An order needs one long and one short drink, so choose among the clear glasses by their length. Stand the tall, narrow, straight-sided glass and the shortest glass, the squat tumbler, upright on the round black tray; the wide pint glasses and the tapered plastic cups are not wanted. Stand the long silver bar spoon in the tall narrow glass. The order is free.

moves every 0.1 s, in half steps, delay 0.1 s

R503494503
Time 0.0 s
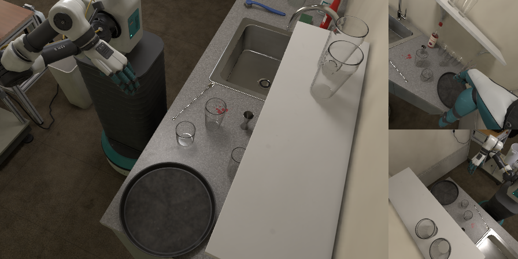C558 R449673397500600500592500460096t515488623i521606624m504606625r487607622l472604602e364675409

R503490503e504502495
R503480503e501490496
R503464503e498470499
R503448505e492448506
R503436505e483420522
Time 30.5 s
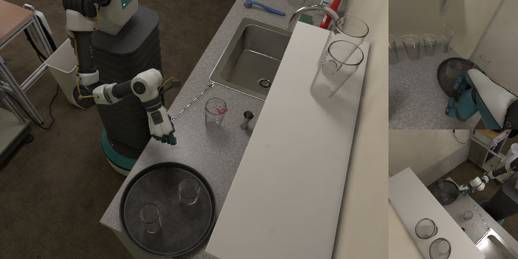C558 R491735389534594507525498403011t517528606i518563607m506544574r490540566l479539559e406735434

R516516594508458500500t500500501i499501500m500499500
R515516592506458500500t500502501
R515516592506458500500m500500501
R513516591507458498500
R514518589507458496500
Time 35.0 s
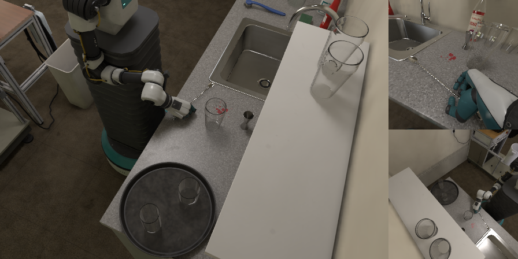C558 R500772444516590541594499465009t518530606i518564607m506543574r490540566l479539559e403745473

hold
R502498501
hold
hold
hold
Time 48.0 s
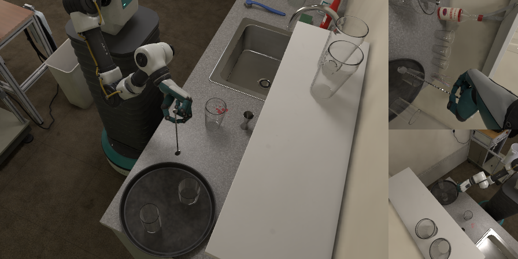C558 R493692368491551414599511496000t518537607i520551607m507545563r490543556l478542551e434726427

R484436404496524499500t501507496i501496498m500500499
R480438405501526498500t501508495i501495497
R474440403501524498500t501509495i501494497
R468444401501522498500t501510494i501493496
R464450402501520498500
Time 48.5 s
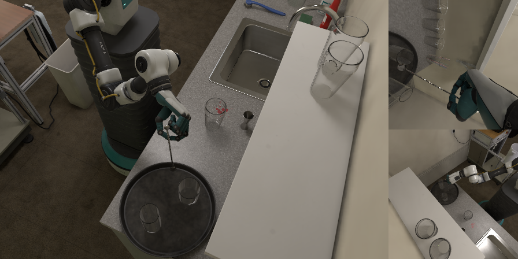C558 R488678344474550418597511476000t518537607i519551607m507545562r490543556l478542551e437710413

R461454403501518498500
R460462409501516498500t500510495i501493497
R460470415501514498500i501493496
R464480429502510499500
R477490456502506499500t501509495
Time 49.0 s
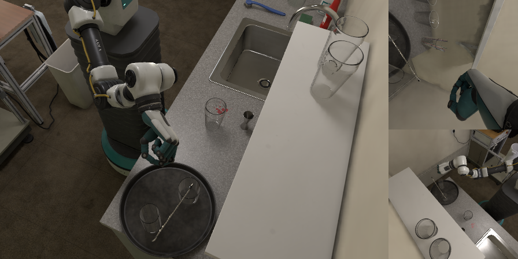C558 R479671322464552423593510464000t518539606i520549607m507545562r490543556l478542551e436698404

hold
R499496502
R500496506498500499500
hold
hold
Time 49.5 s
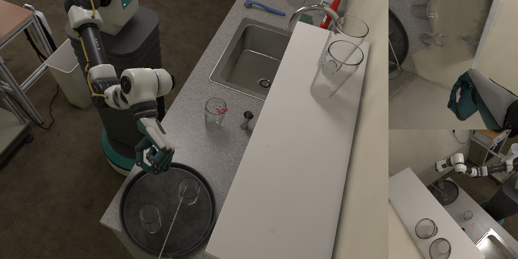C558 R478671320464553423592510463000t518539606i520549607m507545562r490543556l478542551e435697404

hold
Ri501494497
Rt501504503i499501507m499500505
Rt500488515i497522519m499497527r500499502
Rt497465518i501541519m498521554r500500503l500500501
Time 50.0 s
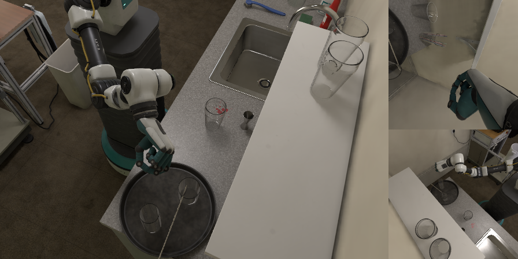C558 R478671320464553423592510463000t518538612i519555617m506543571r490543556l478542551e435697404

Rt498452512i503547509m500555555r500498507l501498505
Rt498462503i505532500r500499504l501498507
Ri504514497m502536509r500499503
Rt499492498i502507498m501518500r500500502l500499504
Rl500500502
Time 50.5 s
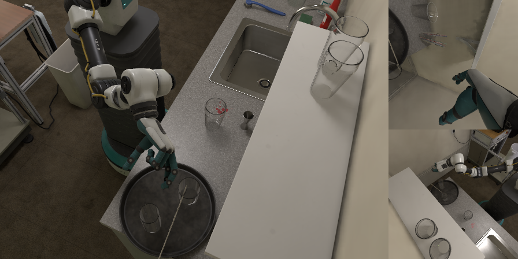C558 R478671320464553423592510463096t516490624i523601626m506600626r490541563l479539558e435697404

R499498504t499507501i501499500m500495500r500499503l500500501
R507514506505498497500t500516501i500488500m500489499
R515538506512496493500t500515501m500489500r500499502
R522562509517494490500t500512500i500490499m500488500
R527578508522494488500t500512500i500488500m500488500
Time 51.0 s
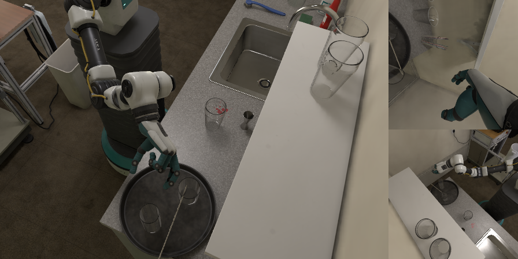C558 R480678321467559426593509466071t515505624i523591625m506591625r490540566l478539559e434698404

R530586511525494486500t500513500i500487500m500488500
R530588513526494483500t500512500i500487500m500488500
R531590515526494483500t500510500i500488500m500488500
R529590515528496481500t500509500i500488500m500488500
R527588516531498480500t500508500i500495500m500495500
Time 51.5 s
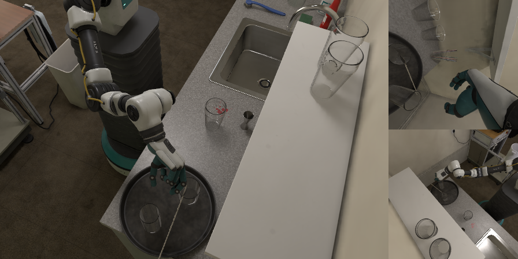C558 R488700323478577440596504471034t515522625i524571625m506571625r490540566l478539559e429704405

R525588516532500476500t500503500i500495500m500495500
R521584514533504474500i501500500m500499500
R517578513534506475500t500503499i500497500m500496499r500500499
R512568510532510476500t500502500i500499500m500499500r500501500
R510562507530510477500t500506499i499497499m500497499r500500499
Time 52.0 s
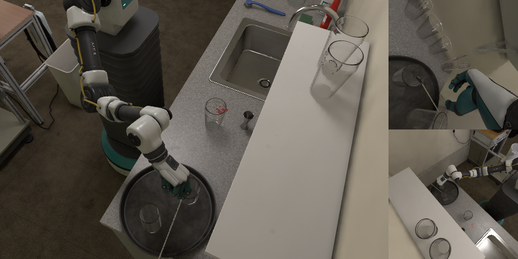C558 R494721327493593464595495468024t515527624i524567625m506566625r490540565l478539559e424706406

R506560502524510482500t500501500i500499500m500501500r500500501
R504558499518506487500t500499500
R501548496511504491500i500501501
R501538496
R499520498
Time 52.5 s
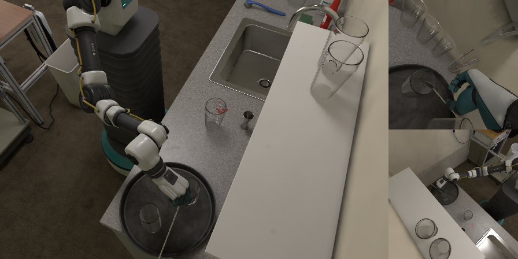C558 R495735326501597477592490462024t515527624i523566626m506567625r490540566l478539559e424708406

hold
R499496504
hold
hold
hold
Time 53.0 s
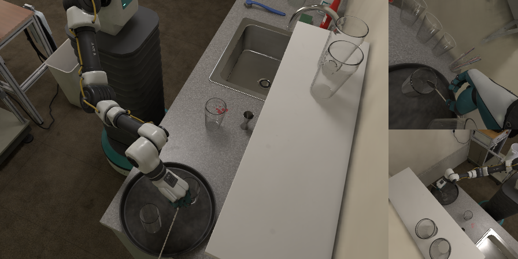C558 R495736326501597477592490462024t515527624i523566626m506567625r490540566l478539559e424708407

hold
R496494505
hold
hold
R497496503
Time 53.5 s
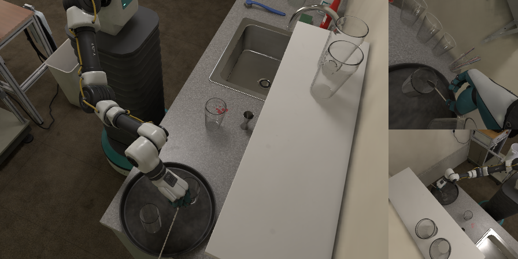C558 R495736327501597477592490462024t515527624i523566626m506567625r490540566l478539559e423708407

hold
hold
R500504500508500494500
R499514496515500490500
R498522493523500486500
